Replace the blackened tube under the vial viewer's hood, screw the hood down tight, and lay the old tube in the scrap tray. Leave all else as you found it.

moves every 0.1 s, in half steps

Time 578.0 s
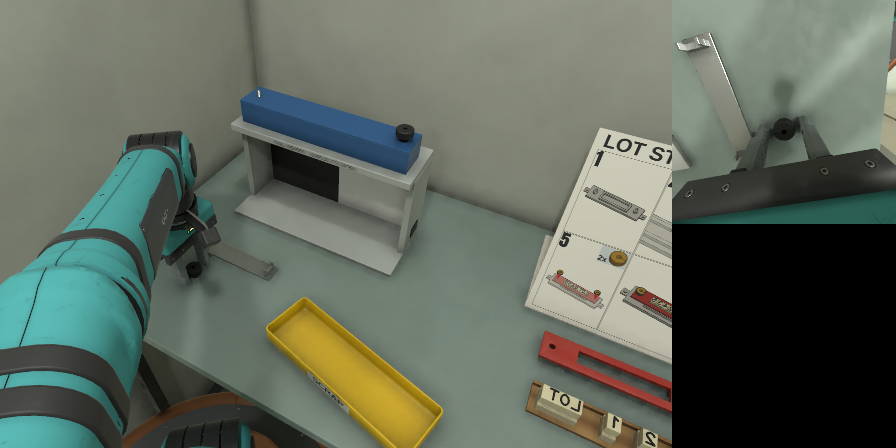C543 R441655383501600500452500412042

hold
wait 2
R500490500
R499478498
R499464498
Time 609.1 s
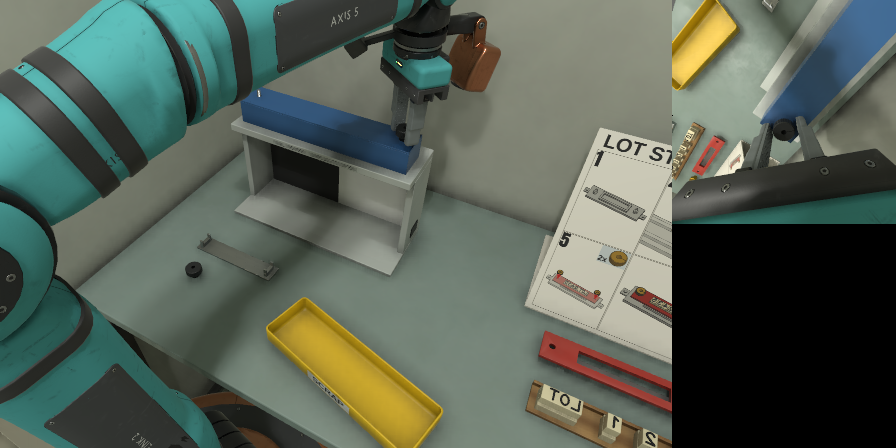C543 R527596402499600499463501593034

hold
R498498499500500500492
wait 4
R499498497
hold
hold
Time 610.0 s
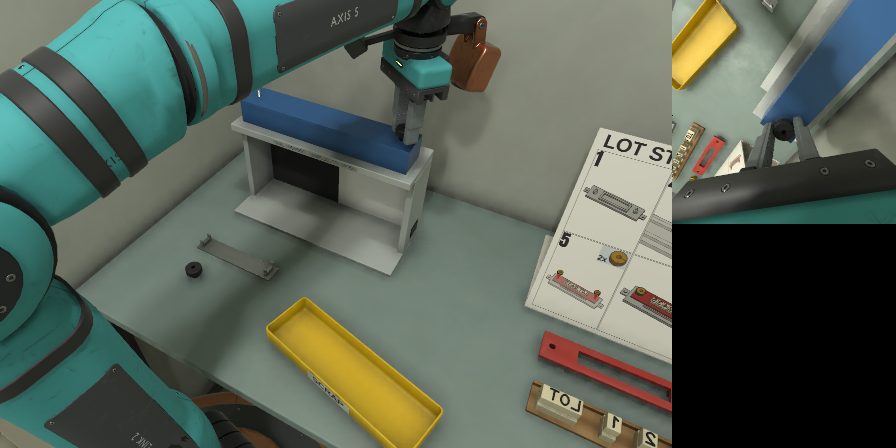C543 R527596402499600499463501593027

R499498497500492500500
R499498497500458500500
R499498497500420500500
R499498497500394500500
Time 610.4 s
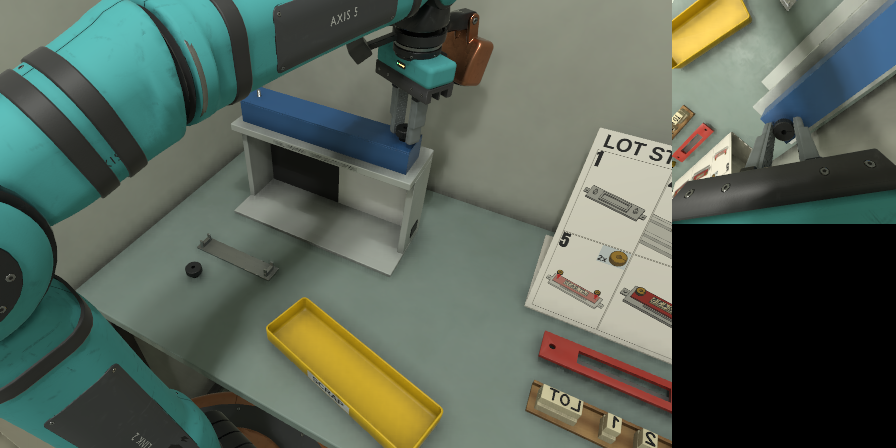C543 R527596402500600499440501580027

R498498499500382500500
R499498499501380501500
R499498498501380502500
R499498498501380502500
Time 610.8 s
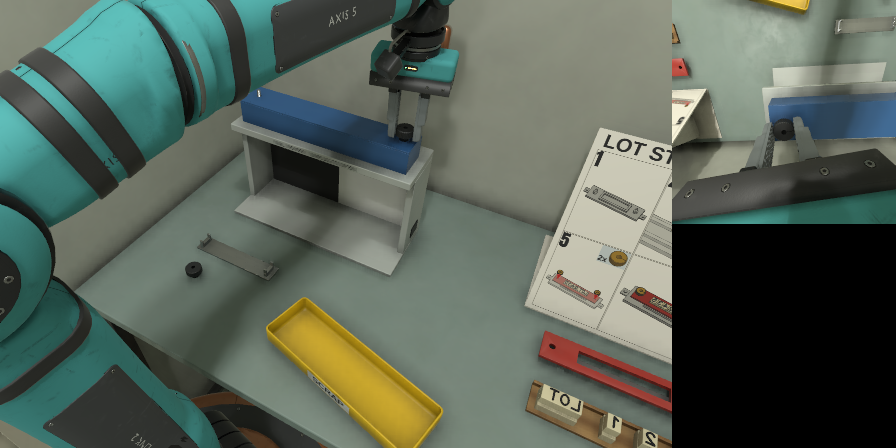C543 R527596402501600499403501523027

R499498498501378502500
R498498498500378502500
R498498498500378502500
R498498498500380502500
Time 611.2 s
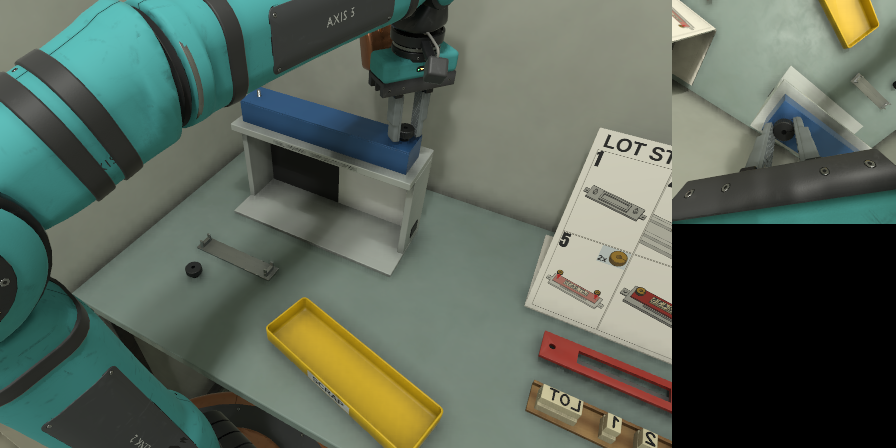C543 R527596402501600500411501455027

R499498497499380502500
R498498499499380502500
R499498499500378503500
R499498498500378503500
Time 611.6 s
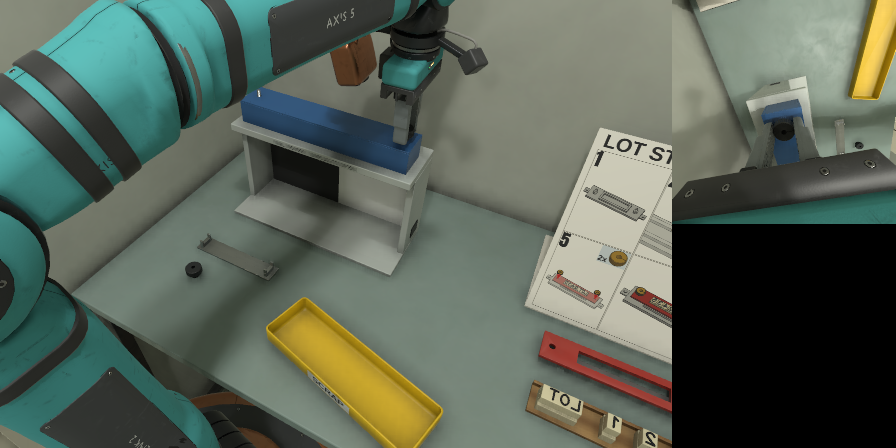C543 R527596402501600501460501408027

R499498498499378503500
R499498498500380500500
R498498498500388500500
R498498498500422500500
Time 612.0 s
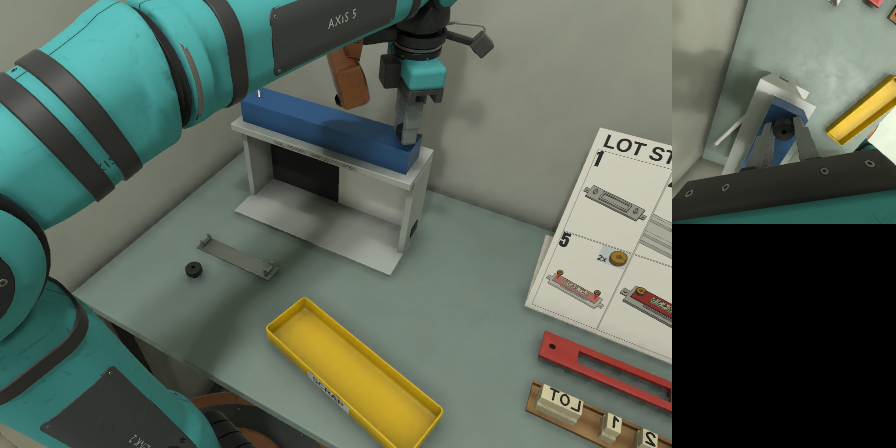C543 R527596402500600501526501403027

R498498498500458500500
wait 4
R499496497
R499494497
hold
hold
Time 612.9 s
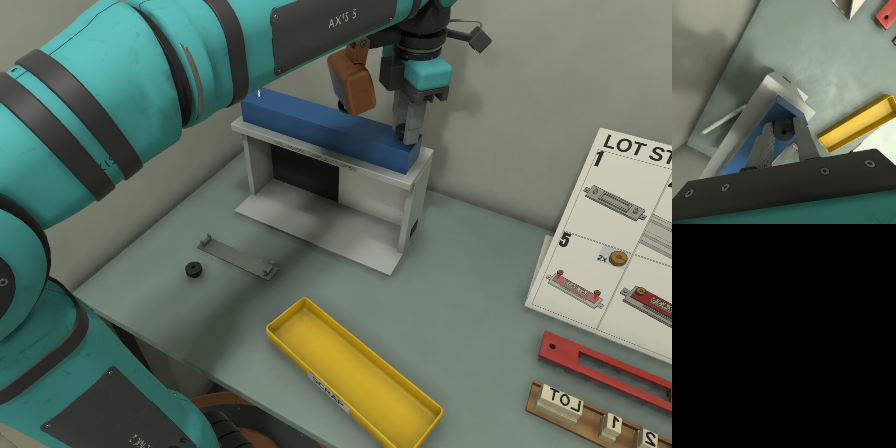C543 R527596402500600501536501407027

R499498497500500500515
hold
hold
hold
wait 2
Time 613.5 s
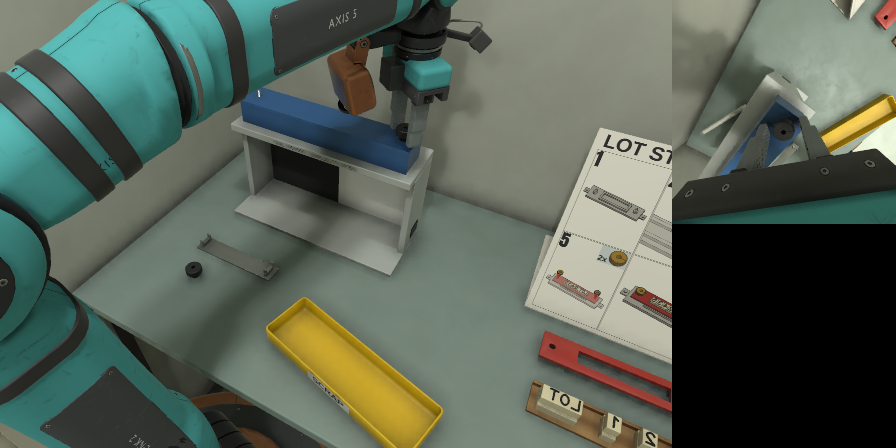C543 R527596402500600501536501407042

R498498499500520500500
R498498499500558500500
R498498499500592500500
R499498498500610500500
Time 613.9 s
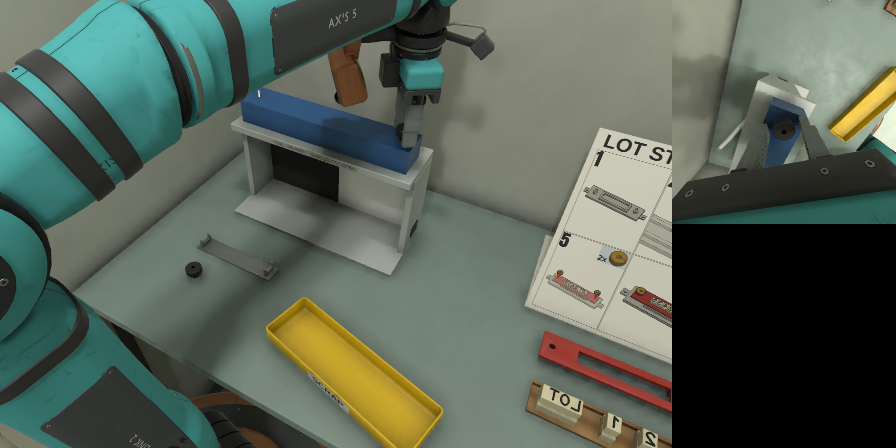C543 R527596402500600501504501400042

R500498498500618500500
R500498498500620498500
R500498498500620498500
R497498499500620500500
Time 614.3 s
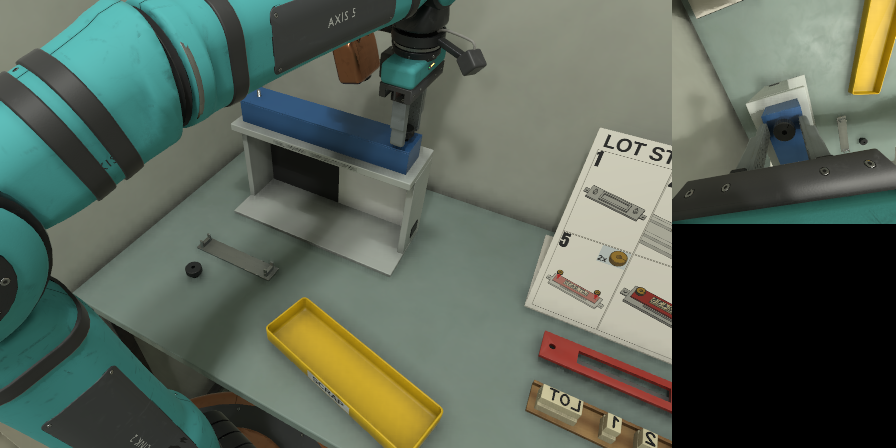C543 R528596402501600500440500420042

R497498499500620500500
R499498499501620499500
R498498499501618498500
R497498496501618498500
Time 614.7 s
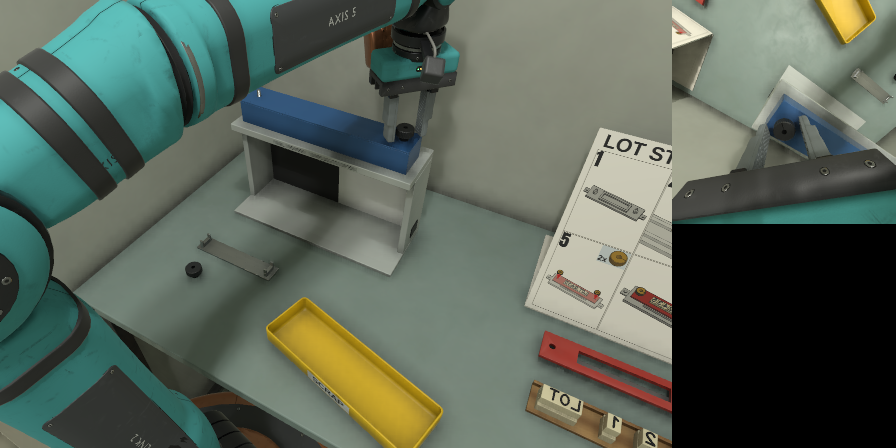C543 R527596402501600499403501477042

R497498497500620500500
R498498498500620500500
R498498498500620500500
R500498498500620498500
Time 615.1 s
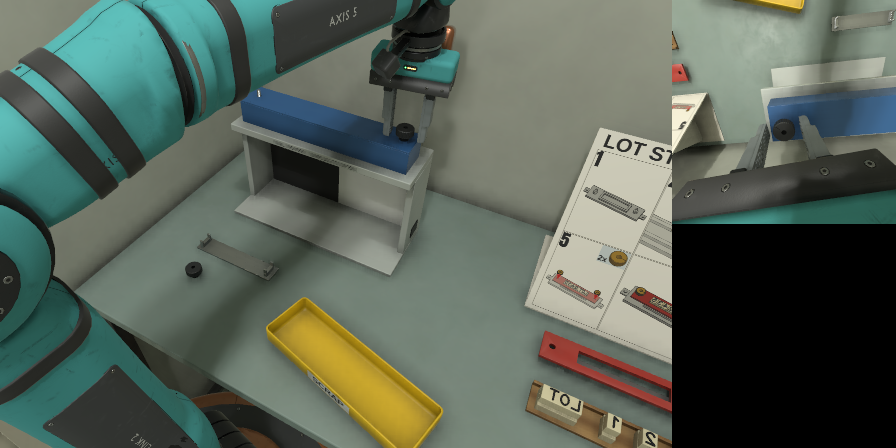C543 R527596402500600499410500544042

R499498498499620498500
R499498498499620498500
R499498498500604500500
R498498499500570500500
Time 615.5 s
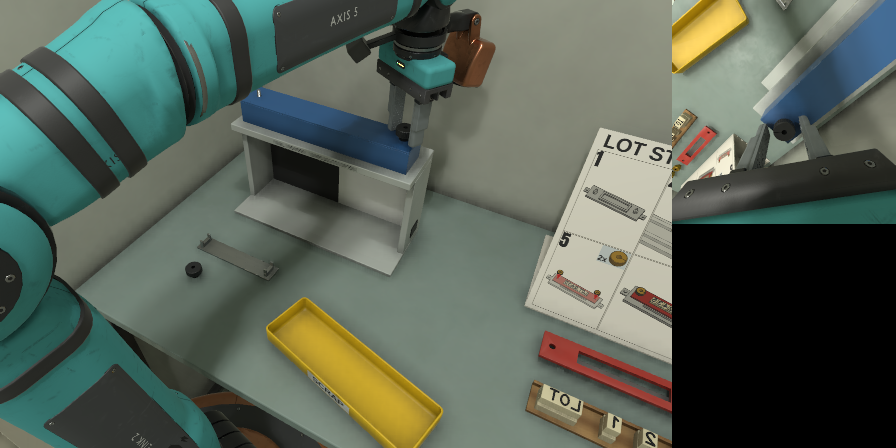C543 R527596402500600499455501589042

hold
hold
hold
hold
R498498499500500500492
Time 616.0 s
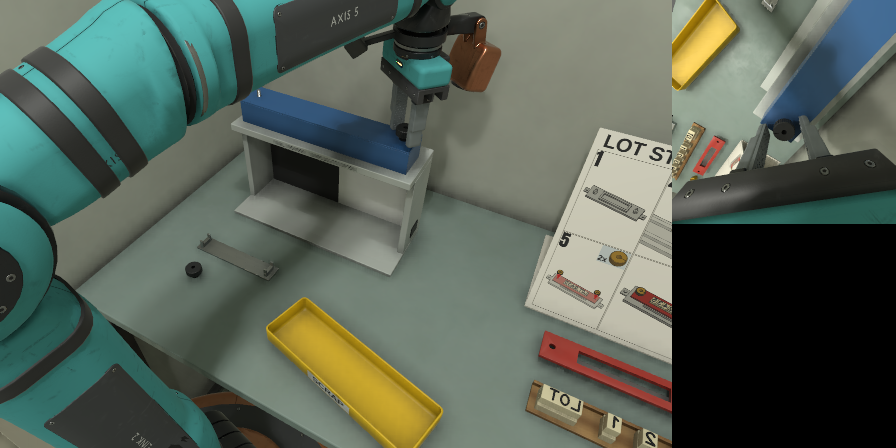C543 R527596402499600499464501593042

hold
hold
R499498497500500500492
hold
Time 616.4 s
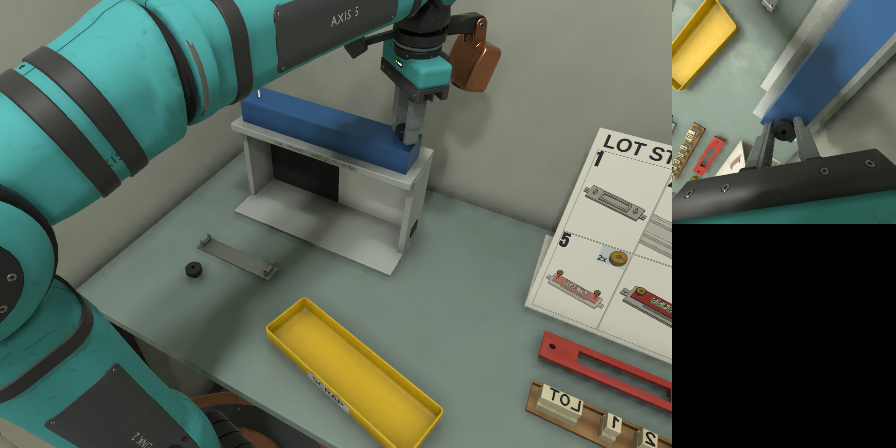C543 R527596402499600499464501593028

R499498497500500500492
hold
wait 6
R499498497500486500500
R499498497500450500500
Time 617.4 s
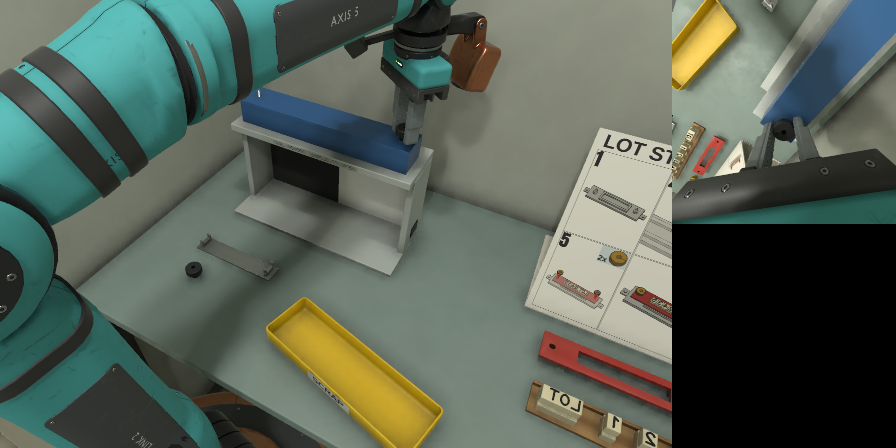C543 R527596402499600498462501593027

R498498499500414500500
R498498499500390500500
R498498499500382500500
R499498499501380501500
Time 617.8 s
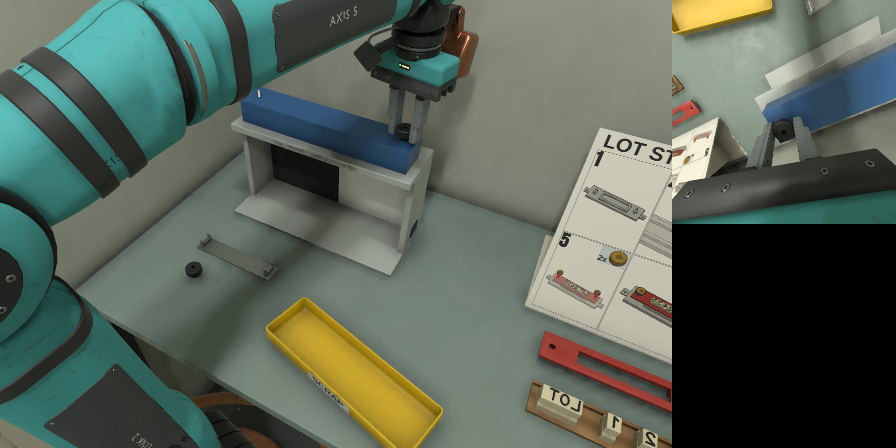C543 R527596402500600498420501560027

R499498498501378502500
R499498498501378502500
R498498499501378502500
R498498498500380502500
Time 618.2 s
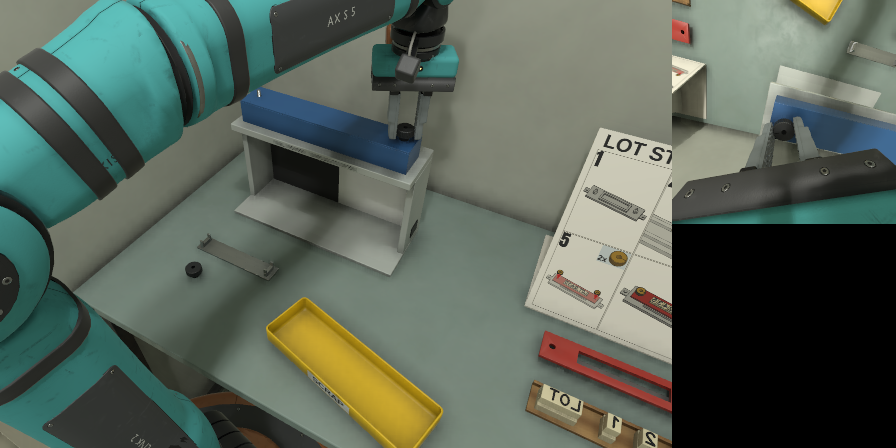C543 R527596402501600499400501494027

R498498498500380502500
R499498498500380502500
R497498497501378503500
R497498498501378503500
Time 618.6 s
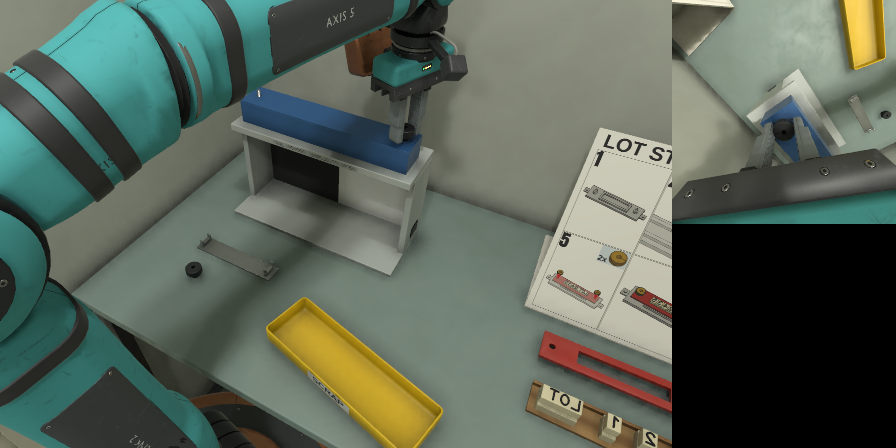C543 R527596402501600500427501431027

R499496499499378501500
R499496498500378500500
R499496498500380500500
R499496498500380500500
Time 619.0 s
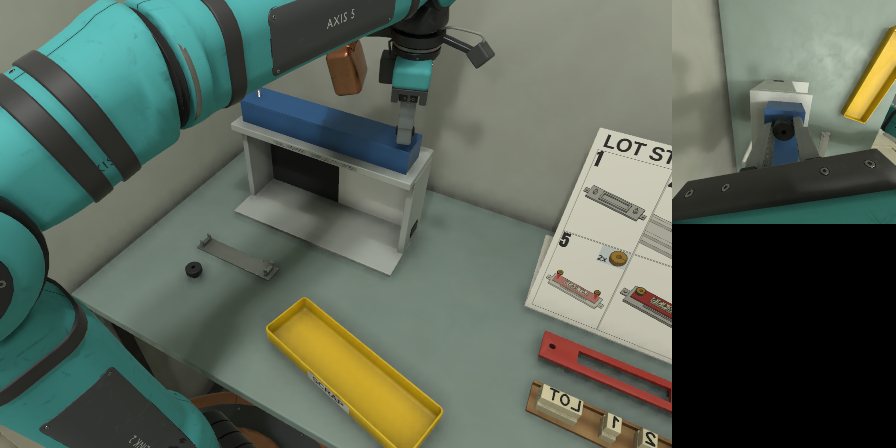C543 R527596402501600501489501401027

R500496498500394500500
R498496498500428500500
hold
hold
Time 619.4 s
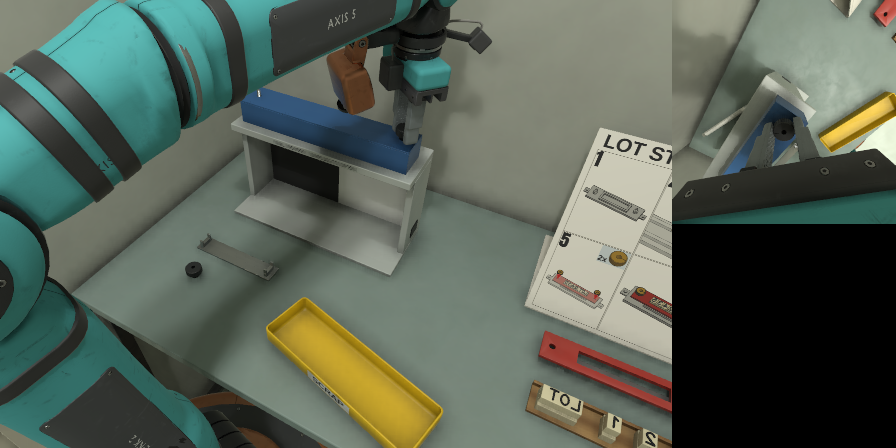C543 R527596402500600501535501406027

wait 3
R499494497
hold
hold
R499498497500500500515
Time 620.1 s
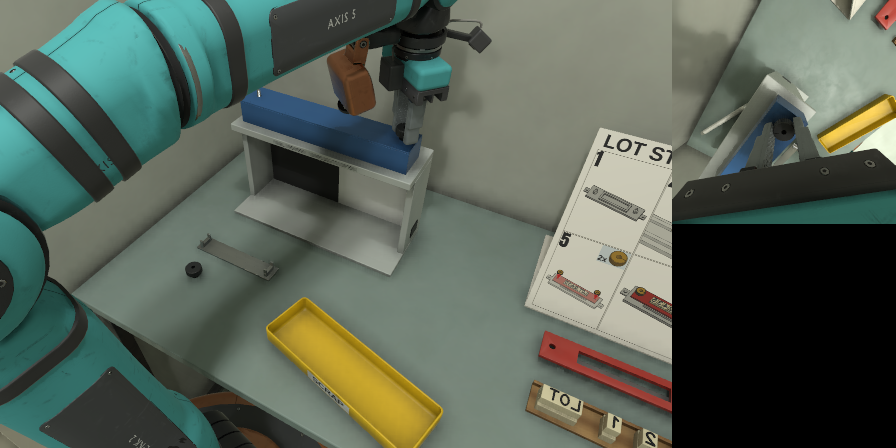C543 R527596402500600501536501407029

hold
hold
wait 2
R498498499
R498498499500528500500
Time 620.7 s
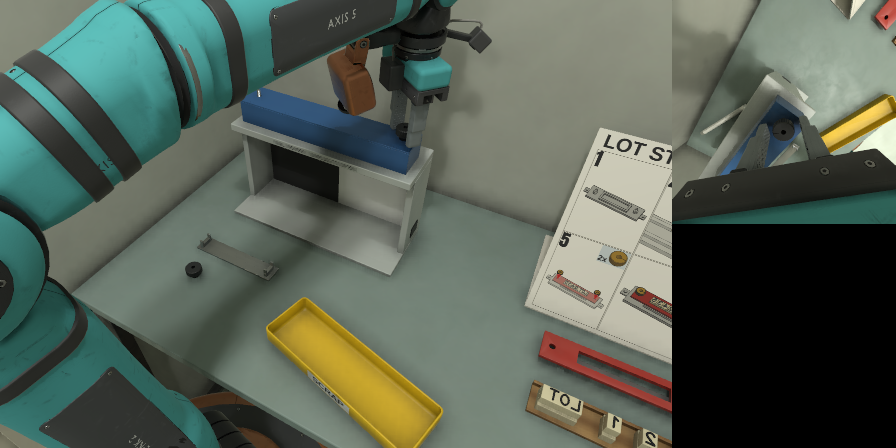C543 R527596402500600501536501407042

R498498499500564500500
R499498497500598500500
R500498498500614500500
R500498498500618500500
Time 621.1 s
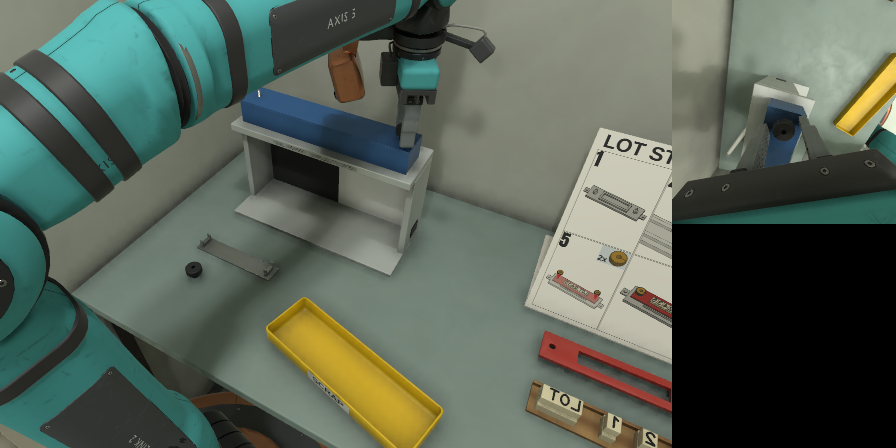C543 R527596402500600501492501400042

R500498498500620498500
R498498499500620498500
R497498499500620500500
R499498498500620500500
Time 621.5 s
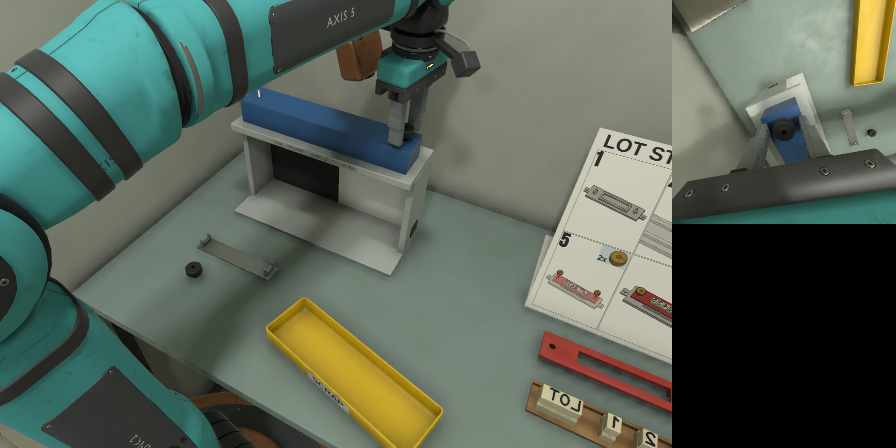C543 R527596402501600500430500428042

R500498497501620499500
R500498497501620498500
R497498496501618498500
R496498499500618500500
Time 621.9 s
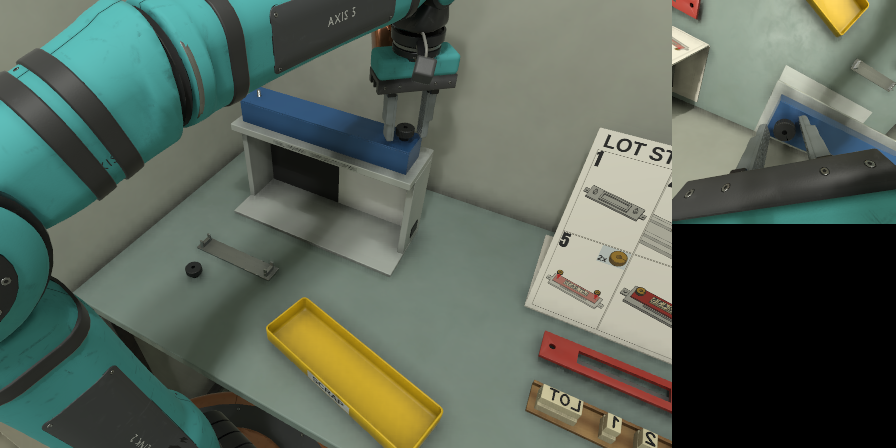C543 R527596402501600499401501489042

R498498500500620500500
R498498500500620500500
R500498498500620498500
R498498496499620498500
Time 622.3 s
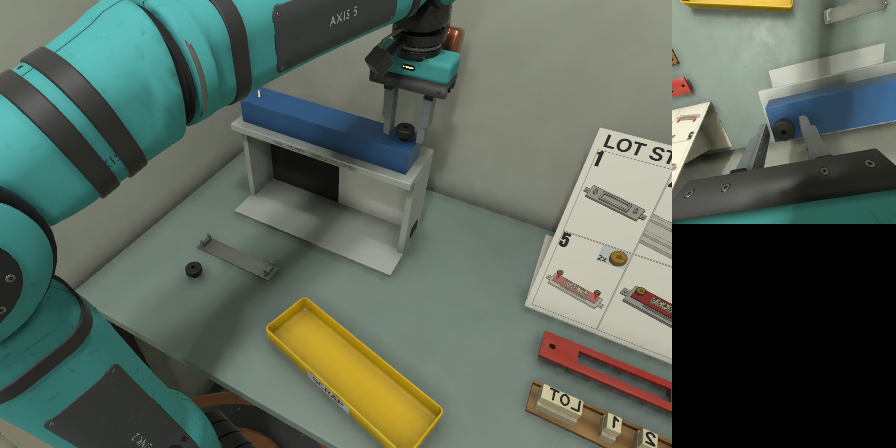C543 R527596402500600499416501555042

R498498497499620498500
R499498499500598500500
R498498499500562500500
hold
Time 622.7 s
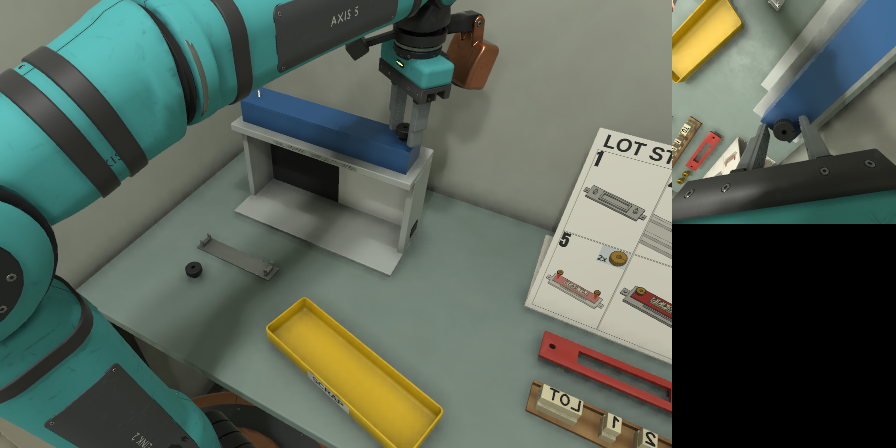C543 R527596402499600498460501592042

hold
hold
hold
R498498499500500500492
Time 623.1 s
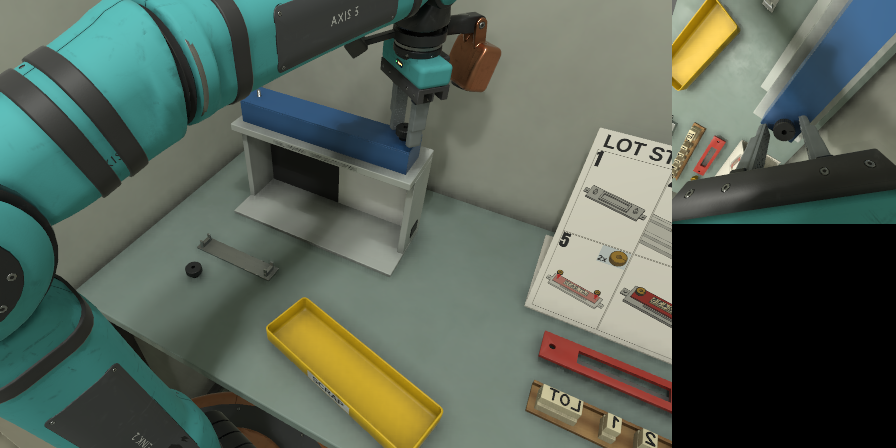C543 R527596402499600498464501593042

hold
R498498499500500500492
hold
R499498497500500500492
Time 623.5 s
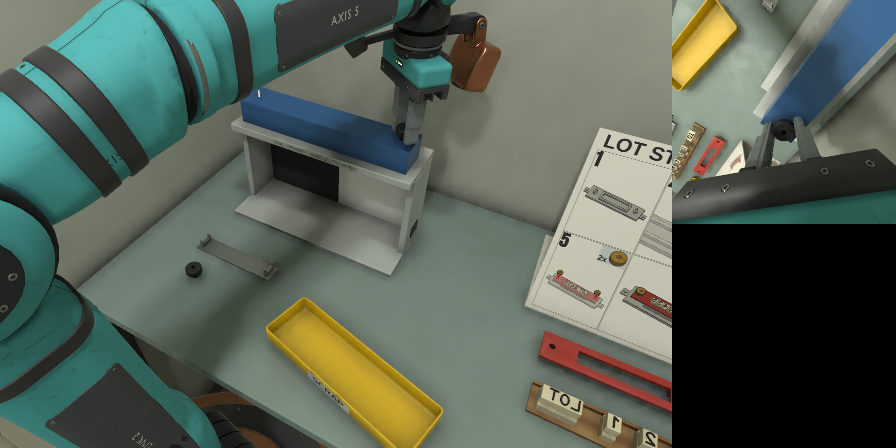C543 R527596402499600498464501593028

hold
R499498497500500500492
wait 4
R499496497500478500500
R499496497500442500500
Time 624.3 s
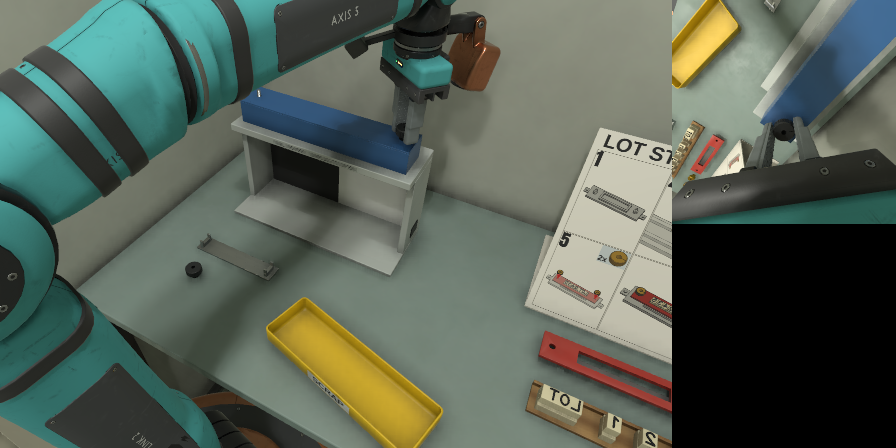C543 R527596402499600498458501591027

R499496497500408500500
R498496499500388500500
R498496499500382500500
R499496499501380501500
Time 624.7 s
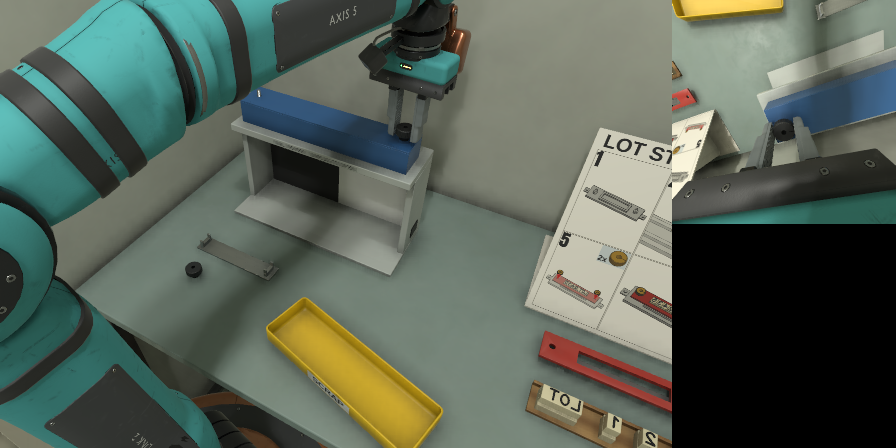C543 R527596402501600498413501549027

R499496498501378502500
R499496498501378502500
R498496499500378500500
R498496498500380500500
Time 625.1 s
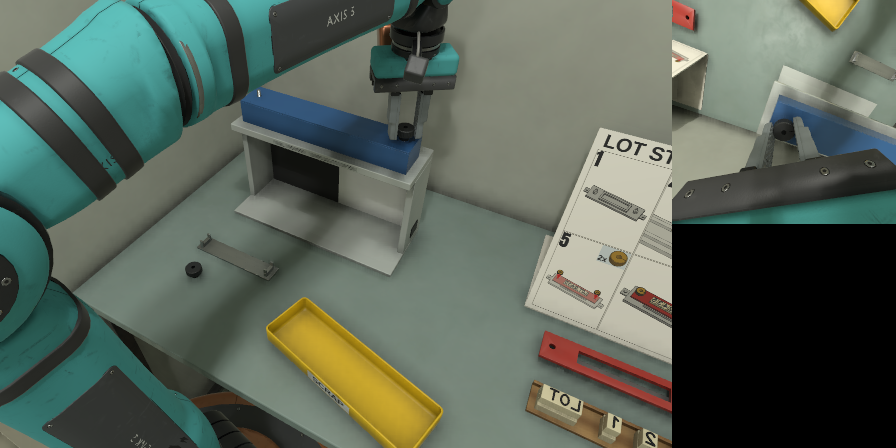C543 R527596402502600499402501482027

R498496498500380502500
R499496498499380502500
R498496499499378502500
R498496499500378500500
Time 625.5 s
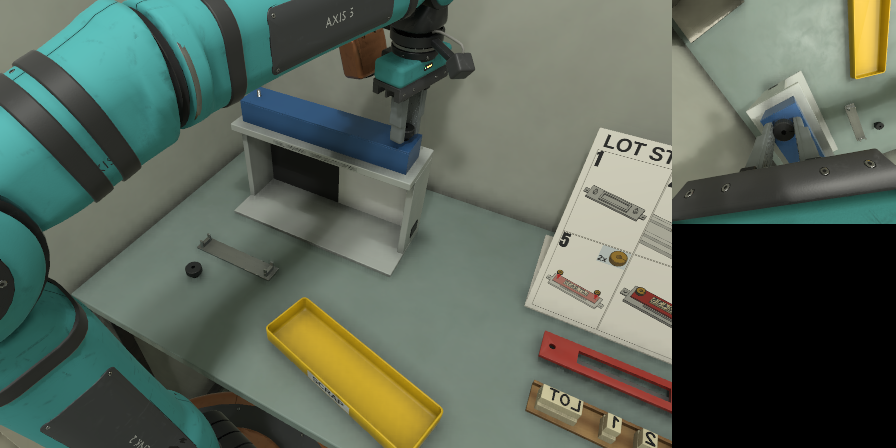C543 R527596402502600500436501423027

R497496497501378501500
R499496498499378503500
R497496499498380501500
R498496499500380500500
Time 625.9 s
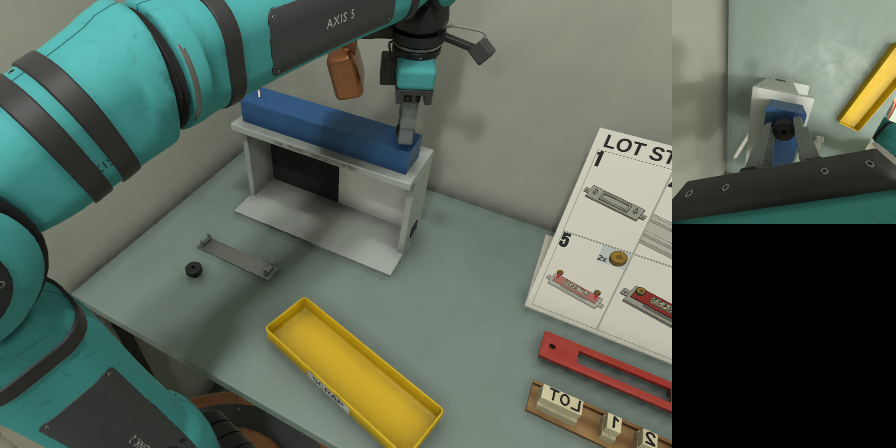C543 R527596402501600501501501400027

R498496498500400500500
R498496498500436500500
hold
hold
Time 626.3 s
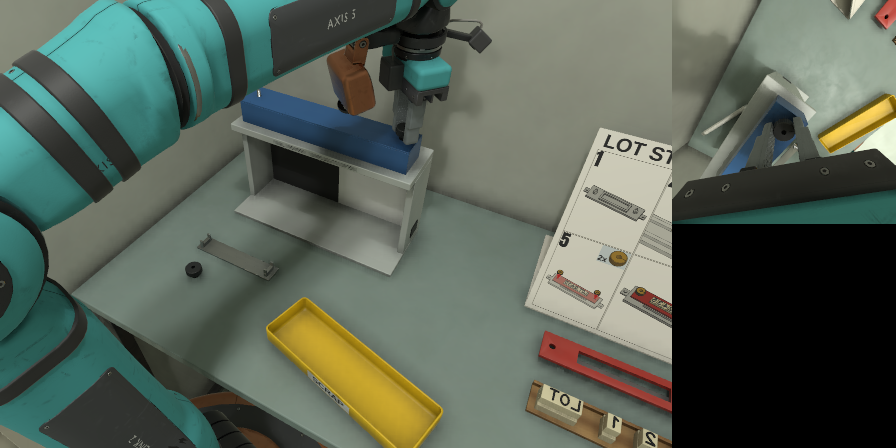C543 R527596402500600501536501407027

hold
hold
hold
R499494497
hold
hold
hold
hold
R498492499
hold
R499498497
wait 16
R499498497500500500515
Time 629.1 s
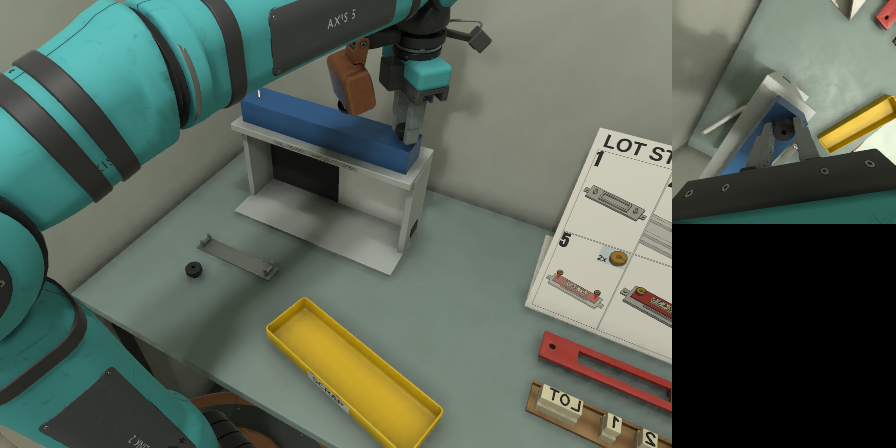C543 R527596402500600501536501407027

hold
hold
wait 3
R498498499497500501500
R499498497
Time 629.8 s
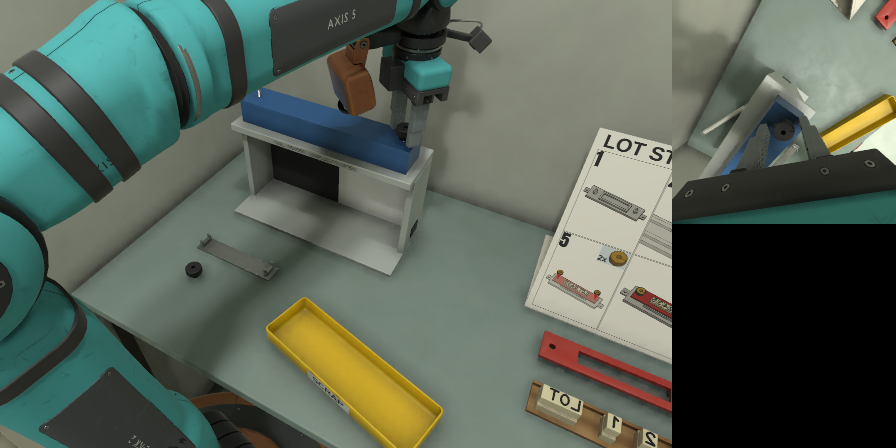C543 R527596402500600501536501407042

hold
hold
hold
R498498499498506499500
